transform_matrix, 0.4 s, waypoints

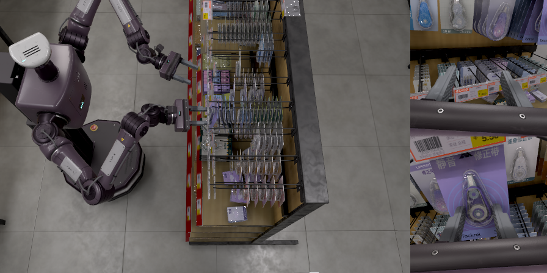R 674 -131 1274, 96 16 -22, 14 -98 -12, 40. L 595 89 1192, 94 -33 -3, -33 -94 0, 64. Base. Camera 689 -689 2490, -1 37 -93, 100 8 2
right matrix: 0.232 0.140 0.963 0.674 -0.090 -0.982 0.164 -0.131 0.969 -0.125 -0.215 1.274; gripper: 0.040
left matrix: 0.029 -0.331 0.943 0.595 -0.011 -0.943 -0.331 0.089 1.000 -0.001 -0.031 1.192; gripper: 0.064
base: 0.000 0.000 0.000

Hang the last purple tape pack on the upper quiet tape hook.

right matrix: 0.140 0.130 0.982 0.692 -0.107 -0.984 0.146 -0.129 0.984 -0.126 -0.124 1.271; gripper: 0.033
left matrix: 0.028 -0.331 0.943 0.595 -0.009 -0.944 -0.331 0.089 1.000 0.001 -0.030 1.192
